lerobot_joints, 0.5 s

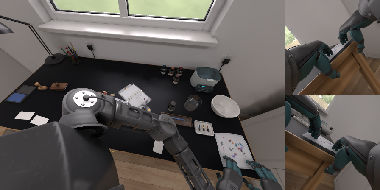R joints 49 45 -61 78 129 -30 -73, 653 -149 -13, 31 47 -83, 46 69 56, 76, tips 15 1 124, 21 92 125, 4 93 125, -12 93 121. L joints 57 -13 -89 68 -11 -111 102, 552 -103 -9, 48 30 -82, -70 -44 -57, 73, tips 15 -3 124, 21 -91 125, 4 -91 125, -12 -92 122. Torso joints 181. Base. Camera 181 67 582, 16 52 -84, 95 -30 0
{"right_j1.pos": 49.0, "right_j2.pos": 44.5, "right_j3.pos": -61.0, "right_j4.pos": 77.5, "right_j5.pos": 129.0, "right_j6.pos": -30.4, "right_j7.pos": -72.7, "right_grip.pos": 79, "right_thumb_x.pos": 15.3, "right_thumb_y.pos": 1.2, "right_thumb_z.pos": 124.0, "right_index_x.pos": 20.9, "right_index_y.pos": 92.3, "right_index_z.pos": 125.1, "right_middle_x.pos": 4.1, "right_middle_y.pos": 92.6, "right_middle_z.pos": 125.2, "right_ring_x.pos": -12.5, "right_ring_y.pos": 93.3, "right_ring_z.pos": 121.3, "left_j1.pos": 56.9, "left_j2.pos": -12.7, "left_j3.pos": -88.9, "left_j4.pos": 67.8, "left_j5.pos": -11.5, "left_j6.pos": -110.6, "left_j7.pos": 102.2, "left_grip.pos": 76, "left_thumb_x.pos": 15.0, "left_thumb_y.pos": -3.0, "left_thumb_z.pos": 124.4, "left_index_x.pos": 21.0, "left_index_y.pos": -90.9, "left_index_z.pos": 125.1, "left_middle_x.pos": 4.2, "left_middle_y.pos": -91.1, "left_middle_z.pos": 125.4, "left_ring_x.pos": -12.4, "left_ring_y.pos": -91.7, "left_ring_z.pos": 121.6, "t1.pos": 181.2, "forward.pos": 0.0, "left.pos": 0.0, "turn_left.pos": 0.0}

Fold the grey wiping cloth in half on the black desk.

{"right_j1.pos": 49.0, "right_j2.pos": 44.5, "right_j3.pos": -61.2, "right_j4.pos": 77.5, "right_j5.pos": 128.9, "right_j6.pos": -30.3, "right_j7.pos": -72.6, "right_grip.pos": 79, "right_thumb_x.pos": 15.4, "right_thumb_y.pos": 1.2, "right_thumb_z.pos": 124.0, "right_index_x.pos": 20.8, "right_index_y.pos": 91.8, "right_index_z.pos": 124.8, "right_middle_x.pos": 4.1, "right_middle_y.pos": 91.9, "right_middle_z.pos": 125.4, "right_ring_x.pos": -12.5, "right_ring_y.pos": 93.9, "right_ring_z.pos": 121.2, "left_j1.pos": 56.8, "left_j2.pos": -12.6, "left_j3.pos": -89.0, "left_j4.pos": 68.0, "left_j5.pos": -11.5, "left_j6.pos": -110.7, "left_j7.pos": 102.3, "left_grip.pos": 76, "left_thumb_x.pos": 15.2, "left_thumb_y.pos": -2.7, "left_thumb_z.pos": 124.3, "left_index_x.pos": 21.0, "left_index_y.pos": -91.1, "left_index_z.pos": 125.0, "left_middle_x.pos": 4.2, "left_middle_y.pos": -91.3, "left_middle_z.pos": 125.4, "left_ring_x.pos": -12.5, "left_ring_y.pos": -92.1, "left_ring_z.pos": 121.7, "t1.pos": 181.1, "forward.pos": -0.1, "left.pos": 0.0, "turn_left.pos": 0.0}
